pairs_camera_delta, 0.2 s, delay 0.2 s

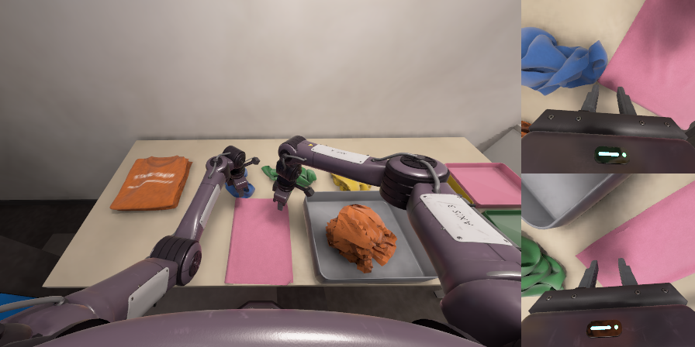R 90 122 763, -1 66 75, -46 66 -59, 37. L -92 76 811, 1 64 77, 43 69 -58, 33. Base. Head 0 50. Camera 763, -1 -64 -77

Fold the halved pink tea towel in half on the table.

R: position x=+14 y=-37 z=+41 rotation rx=-0.7 ry=+9.2 rz=+11.8 grip=-1 | L: position x=-17 y=+1 z=+5 rotation rx=-0.3 ry=-9.3 rz=-11.2 grip=+5 | base forward=+0 left=+0 turn_left=+0.0
